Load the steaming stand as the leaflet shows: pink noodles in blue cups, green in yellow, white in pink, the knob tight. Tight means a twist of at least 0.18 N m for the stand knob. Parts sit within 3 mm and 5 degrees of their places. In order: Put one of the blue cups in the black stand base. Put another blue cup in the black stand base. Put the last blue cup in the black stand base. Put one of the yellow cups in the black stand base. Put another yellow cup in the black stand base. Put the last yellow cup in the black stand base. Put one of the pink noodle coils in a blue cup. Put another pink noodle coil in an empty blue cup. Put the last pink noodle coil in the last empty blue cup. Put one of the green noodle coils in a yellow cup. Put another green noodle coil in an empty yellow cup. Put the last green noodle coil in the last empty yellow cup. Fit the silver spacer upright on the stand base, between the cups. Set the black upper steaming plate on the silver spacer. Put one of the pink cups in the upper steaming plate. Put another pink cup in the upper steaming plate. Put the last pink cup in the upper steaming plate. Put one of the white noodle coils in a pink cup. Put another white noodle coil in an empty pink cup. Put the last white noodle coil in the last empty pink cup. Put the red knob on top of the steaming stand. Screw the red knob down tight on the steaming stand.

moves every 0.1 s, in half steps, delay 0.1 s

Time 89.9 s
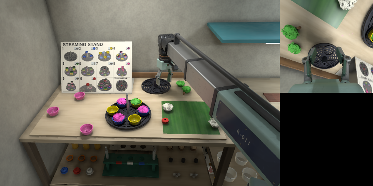C533 R531640492499600499412498453061e537584468

R613518586502516500500
R592524573502514500500
R571530556502512500500
R546530535
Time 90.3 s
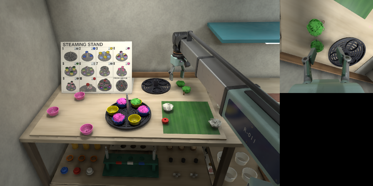C533 R551643507499600499408499462061e554587483

R525526516
R511518506
hold
hold
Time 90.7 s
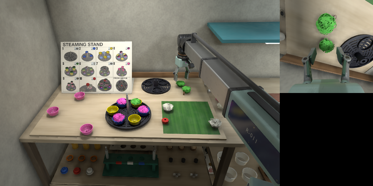C533 R557648512499600500406499465061e559591487

hold
hold
R498504498
R498510498
R498516500
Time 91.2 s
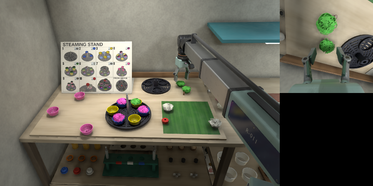C533 R557649512499600500406499465061e559591487

R500520500
R500522500
R500520500
R500516500
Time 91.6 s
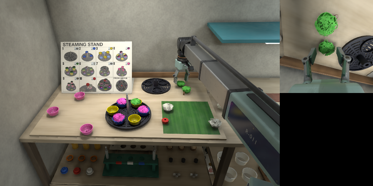C533 R557652512499600500406499465061e559594487

R500510502500500500475
hold
hold
hold
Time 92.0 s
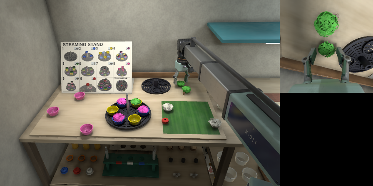C533 R557654512499600500406499465061e559596487

hold
hold
hold
hold
